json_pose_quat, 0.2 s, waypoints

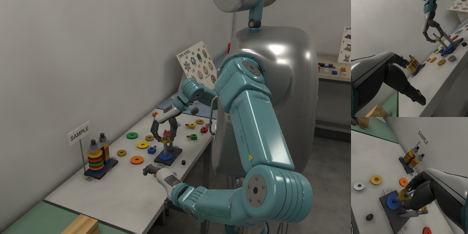R 353 -20 103, 1 1 -100, 92 39 1, 33, tips 15 20 125, 21 68 125, 4 68 125. L 274 250 82, 55 -33 -77, -66 40 -64, 96, tips 15 12 123, 21 -106 124, 4 -106 125. Base. Camera -36 970 710, 30 -85 -44, -94 -33 0
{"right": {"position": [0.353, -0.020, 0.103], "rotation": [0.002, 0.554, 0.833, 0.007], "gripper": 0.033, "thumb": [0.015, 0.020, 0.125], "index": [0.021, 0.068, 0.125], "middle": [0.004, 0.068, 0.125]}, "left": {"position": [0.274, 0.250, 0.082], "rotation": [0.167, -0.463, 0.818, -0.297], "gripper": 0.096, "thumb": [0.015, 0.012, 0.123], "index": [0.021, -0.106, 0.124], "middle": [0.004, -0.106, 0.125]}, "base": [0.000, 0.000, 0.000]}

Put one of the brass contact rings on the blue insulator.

{"right": {"position": [0.353, -0.020, 0.098], "rotation": [0.001, 0.554, 0.833, 0.005], "gripper": 0.019, "thumb": [0.016, 0.030, 0.123], "index": [0.021, 0.061, 0.124], "middle": [0.004, 0.067, 0.125]}}
